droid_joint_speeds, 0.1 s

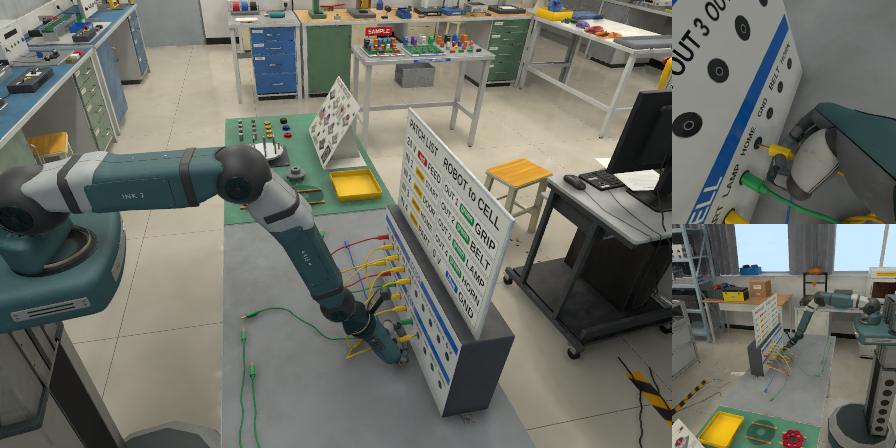R joints 14 78 81 -18 105, 718 -130 56, 74 42 -52, 4 -80 -59, 2, tips 19 34 107, 18 57 108, 7 45 63. Torso joints 822. Base. Camera 333 -722 889, 27 77 -58, 95 -32 1

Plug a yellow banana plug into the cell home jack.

[0.00, 0.01, -0.11, 0.20, 0.00, 1.00, 0.000, 0.000, 0.000, 0.000, 0.000, 0.000, 0.000, 0.000, 0.000, 0.000, 0.000, 0.000, 0.00]
